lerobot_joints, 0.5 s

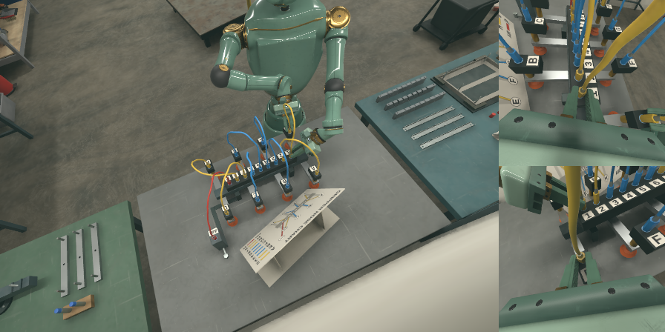R joints 106 15 -117 123 66 -96 146, 471 -28 145, 73 7 -68, 9 -100 -1, 15. L joints 62 -6 -15 54 86 -106 -28, 616 -29 152, 7 -74 -67, -100 -9 -1, 15. Torso joints 347. Base. Camera 1184 -134 1087, -49 -9 -87, 5 99 -13
{"right_j1.pos": 105.7, "right_j2.pos": 15.3, "right_j3.pos": -117.3, "right_j4.pos": 122.9, "right_j5.pos": 66.0, "right_j6.pos": -96.5, "right_j7.pos": 146.4, "right_grip.pos": 13, "left_j1.pos": 61.8, "left_j2.pos": -6.2, "left_j3.pos": -15.1, "left_j4.pos": 54.4, "left_j5.pos": 86.0, "left_j6.pos": -105.9, "left_j7.pos": -27.7, "left_grip.pos": 13, "t1.pos": 346.8, "forward.pos": 0.0, "left.pos": 0.0, "turn_left.pos": 0.0}

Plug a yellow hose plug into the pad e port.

{"right_j1.pos": 106.3, "right_j2.pos": 15.7, "right_j3.pos": -117.0, "right_j4.pos": 123.0, "right_j5.pos": 67.7, "right_j6.pos": -96.0, "right_j7.pos": 145.3, "right_grip.pos": 0, "left_j1.pos": 62.4, "left_j2.pos": -6.4, "left_j3.pos": -15.6, "left_j4.pos": 54.8, "left_j5.pos": 86.2, "left_j6.pos": -107.2, "left_j7.pos": -26.0, "left_grip.pos": 0, "t1.pos": 346.2, "forward.pos": 0.0, "left.pos": 0.0, "turn_left.pos": 0.0}
